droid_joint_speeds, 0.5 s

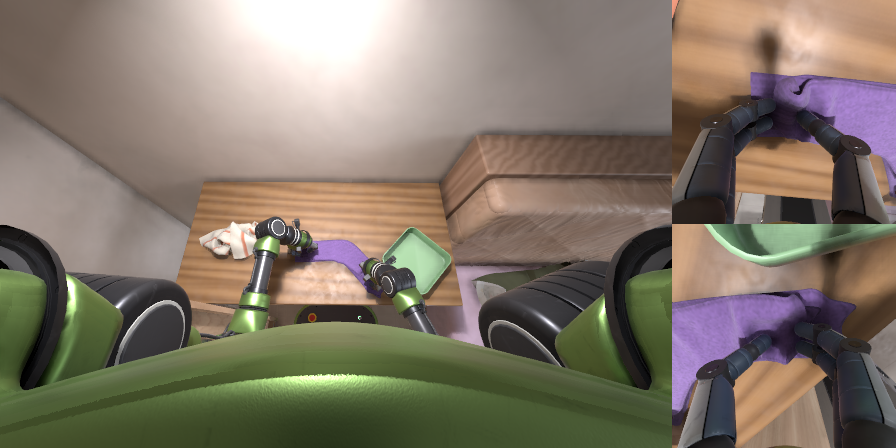R joints -20 -36 114 19 -41 151, 267 -128 800, 0 0 -100, -78 -63 -1, 26, tips 0 -23 145, 12 20 146, -12 20 146. L joints -4 -13 100 40 -82 95, 373 128 799, 0 -1 -100, 8 -100 1, 24, tips 0 23 146, 12 -18 146, -12 -20 147. Torso joints 714. Base. Head 0 66. Camera 90 0 1696, 41 0 -91, 0 -100 0

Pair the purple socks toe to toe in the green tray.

[0.03, -0.03, 0.01, 0.03, 0.01, -0.05, 0.54, 0.000, -0.017, -0.001, 0.000, 0.020, -0.001, 0.000, 0.017, -0.002, 0.05, 0.00, 0.01, 0.00, -0.03, -0.04, 0.59, 0.000, 0.019, -0.002, 0.000, -0.019, -0.001, 0.000, -0.010, -0.001, 0.000, 0.000, 0.000, 0.000, 0.00, 0.00]
